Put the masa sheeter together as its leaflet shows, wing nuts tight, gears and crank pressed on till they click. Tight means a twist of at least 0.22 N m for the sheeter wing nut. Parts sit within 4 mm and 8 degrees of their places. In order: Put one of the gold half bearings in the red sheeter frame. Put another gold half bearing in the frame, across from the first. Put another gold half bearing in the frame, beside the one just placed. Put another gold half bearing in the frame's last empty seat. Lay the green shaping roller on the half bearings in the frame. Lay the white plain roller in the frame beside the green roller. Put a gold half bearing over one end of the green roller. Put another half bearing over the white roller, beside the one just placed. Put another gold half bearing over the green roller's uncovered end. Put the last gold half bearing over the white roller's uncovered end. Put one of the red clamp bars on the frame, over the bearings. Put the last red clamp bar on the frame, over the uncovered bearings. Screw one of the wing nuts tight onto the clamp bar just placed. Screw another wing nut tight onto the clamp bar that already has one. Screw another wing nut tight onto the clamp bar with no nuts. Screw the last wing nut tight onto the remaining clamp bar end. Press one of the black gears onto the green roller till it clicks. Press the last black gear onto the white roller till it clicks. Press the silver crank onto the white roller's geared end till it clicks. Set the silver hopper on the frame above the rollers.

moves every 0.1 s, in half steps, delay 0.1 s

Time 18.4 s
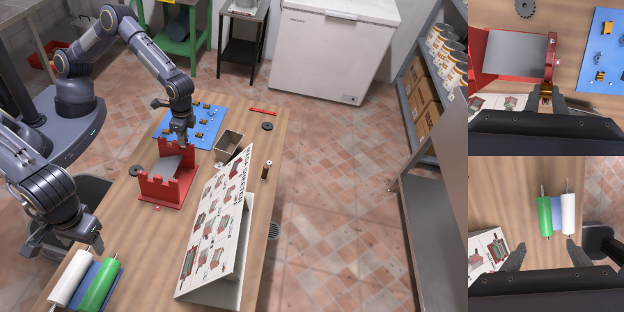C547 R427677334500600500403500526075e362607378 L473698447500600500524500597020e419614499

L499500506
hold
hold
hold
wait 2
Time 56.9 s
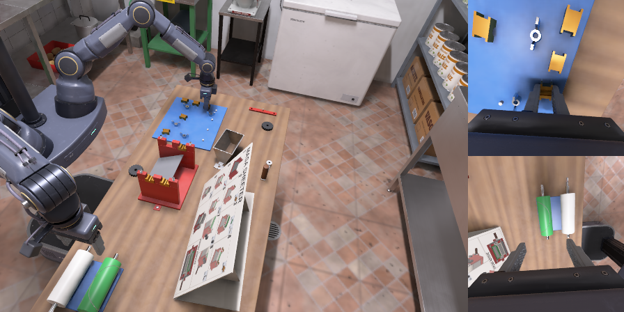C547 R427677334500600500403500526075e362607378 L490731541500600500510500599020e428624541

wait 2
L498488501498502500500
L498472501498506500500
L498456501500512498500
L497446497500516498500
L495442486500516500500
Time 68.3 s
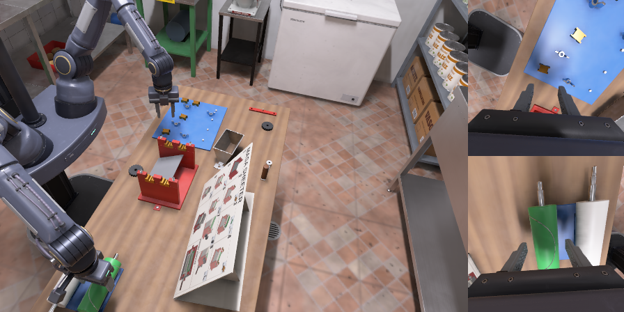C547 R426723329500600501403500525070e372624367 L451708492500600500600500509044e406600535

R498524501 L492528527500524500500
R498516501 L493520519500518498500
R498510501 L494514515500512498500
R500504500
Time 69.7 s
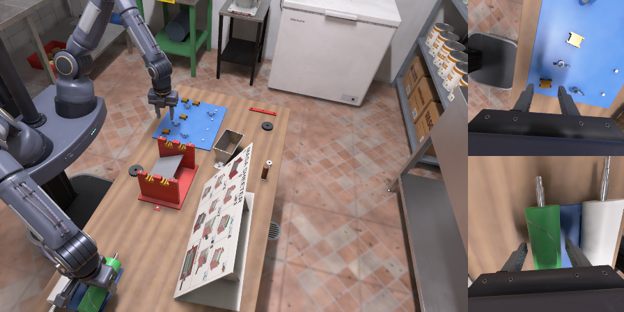C547 R426729329500600501403500525070e373626367 L449714498500600500600500491044e407602537

hold
R498498501500500500460
R498498501500500500460
R498498501500500500460
hold
R500498502498500500460
R500498502498500500460
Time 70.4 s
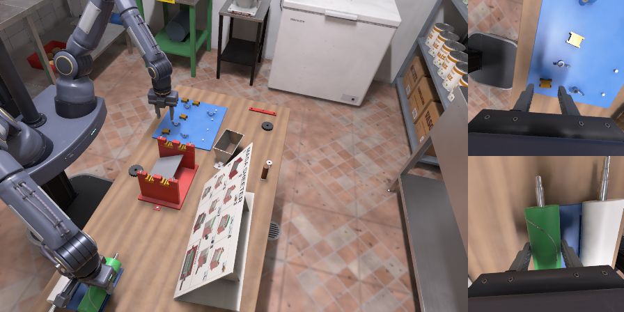C547 R426729329500600500403500525052e373626367 L449714498500600500600500491044e407602537

R500498502500500500490
R500498502500500500490
R498498501500500500490
hold
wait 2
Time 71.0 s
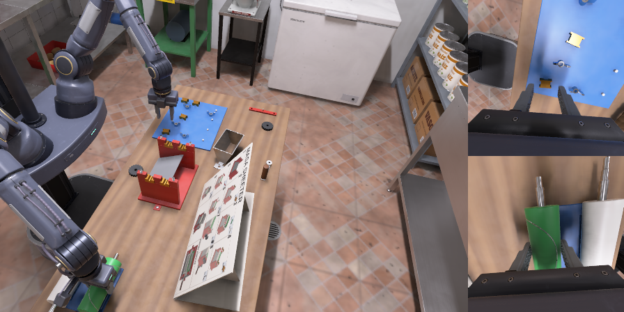C547 R426729329500600500403500525051e373626367 L449714498500600500600500491044e407602537

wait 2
R500488502
R498476501
R500460502500498498500
R501450504 L498498501
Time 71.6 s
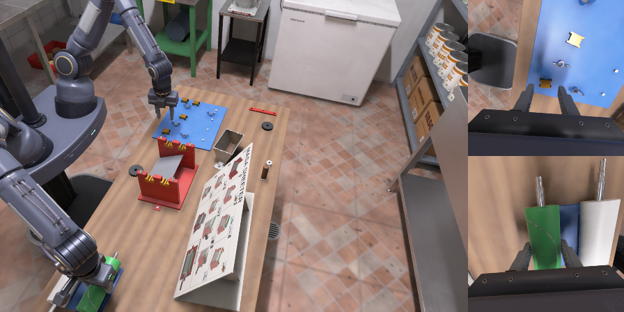C547 R426725329500600500403500524051e372624367 L449714498500600500600500491044e407602537

R504444511
R508442516
R514446528
R516454535
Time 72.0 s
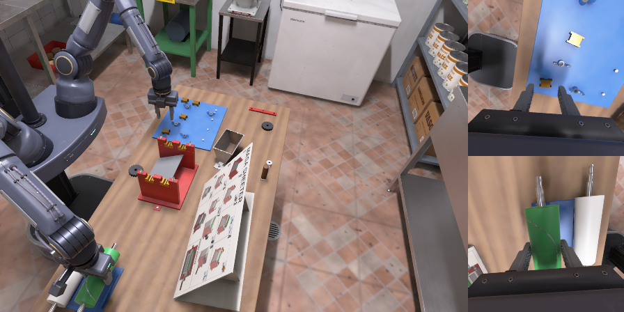C547 R428714332500600500403500524051e370618371 L449714498500600500600500491044e407602537

R519458542
R520460544
R522460546
R522458546
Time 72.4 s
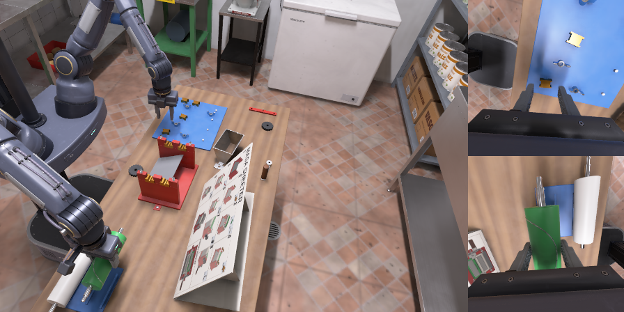C547 R433706341500600500403500524051e370614376 L449714498500600500600500491044e407602537

R520460546
R522460544
R522460544
R522458546
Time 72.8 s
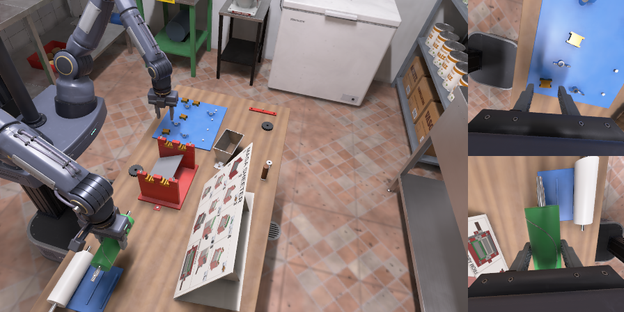C547 R437698351500600500403500524051e370610380 L449714498500600500600500491044e407602537

R520462546
R520462546
R520468546
R521474548
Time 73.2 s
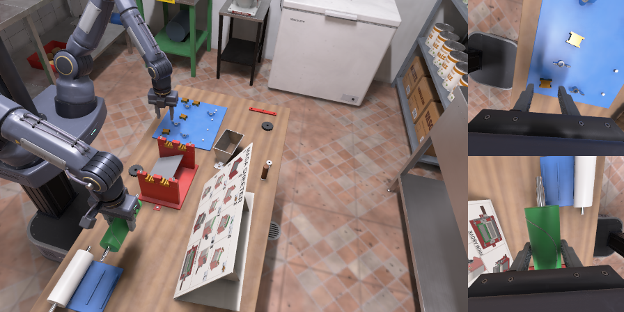C547 R442691361500600500403500524051e371608384 L449714498500600500600500491044e407602537

R520482552
R521488557
R521492557
R521492557
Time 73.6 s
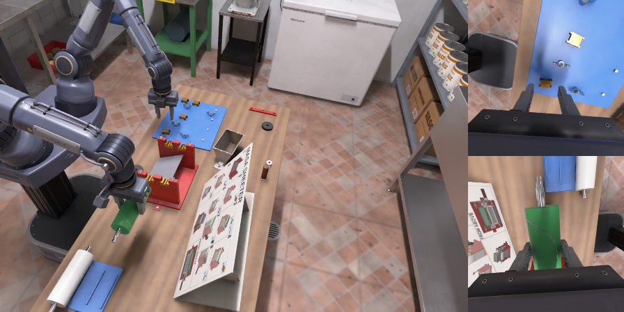C547 R447689372500600500403500524051e373607388 L449714498500600500600500491044e407602537

R519492558
R519494558
R519494556
R521492558
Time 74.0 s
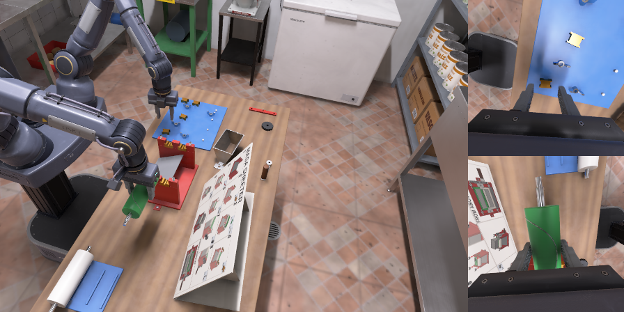C547 R451688384500600500403500524051e376607393 L449714498500600500600500491044e407602537

R521492558
R521494558
R519494558e524504530
R519494556
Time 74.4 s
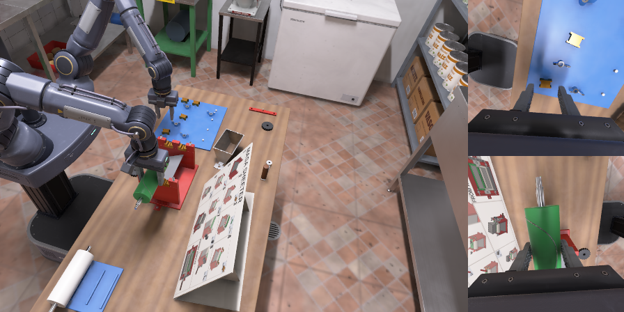C547 R456688397500600500403500524051e381607398 L449714498500600500600500491044e407602537

R519492558
R521492558
R521492558
R519494556
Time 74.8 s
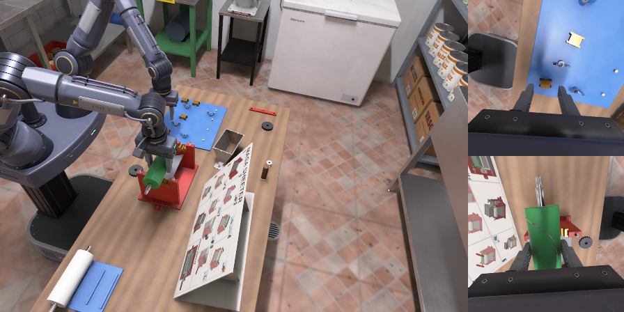C547 R461687409500600500403500524051e385608404 L449714498500600500600500491044e407602537

R519496556
R518498554
R518504552
R514514543
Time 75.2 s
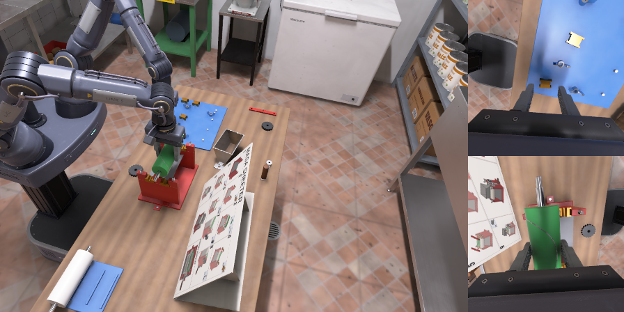C547 R465688421500600500403500524051e389611410 L449714498500600500600500491044e407602537

R511520531
R505524522
R503520513
R500514508
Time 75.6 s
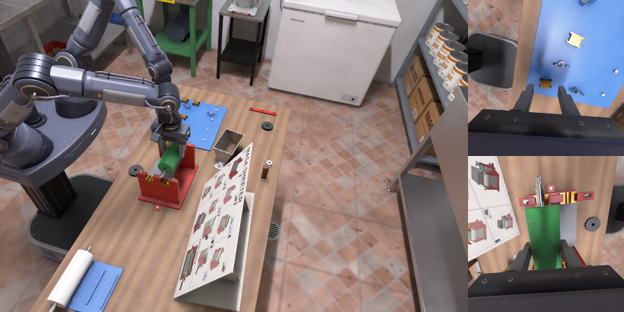C547 R467693427500600500403500524051e393613413 L449714498500600500600500491044e407602537

R497504503
hold
R498496500
R498496500
hold
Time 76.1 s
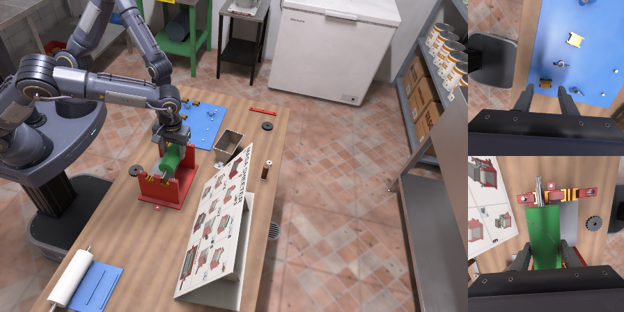C547 R468695427500600500403500524051e393614413 L449714498500600500600500491044e407602537

hold
hold
R497496497
hold
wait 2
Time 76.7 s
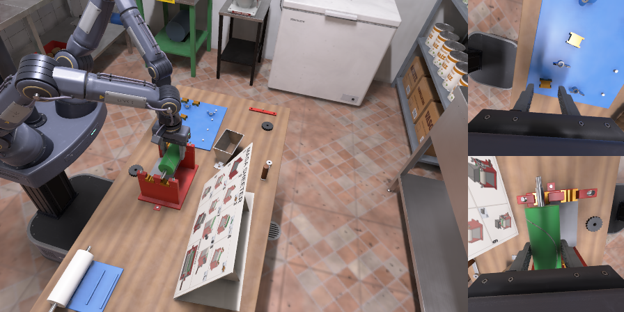C547 R467695427500600500403500524051e393614413 L449714498500600500600500491044e407602537

hold
R498500500
R498504500
R498506500
R498504500
R498506500
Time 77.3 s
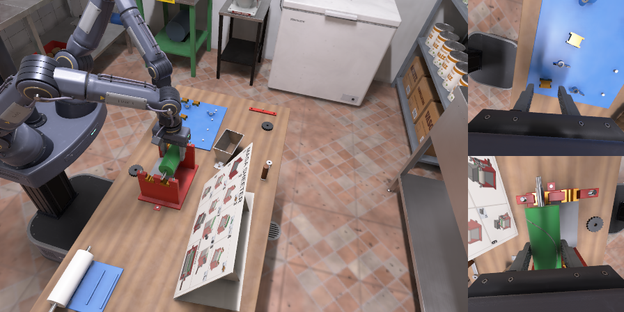C547 R467696427500600500403500524051e393614413 L449714498500600500600500491044e407602537

R498506500
R496506499
R496506499
R498506500
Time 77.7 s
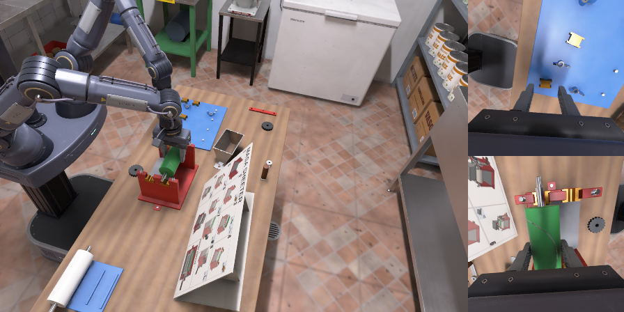C547 R467698427500600500403500524051e394615412 L449714498500600500600500491044e407602537

R498506500
R498504500
R498504500
R498504500
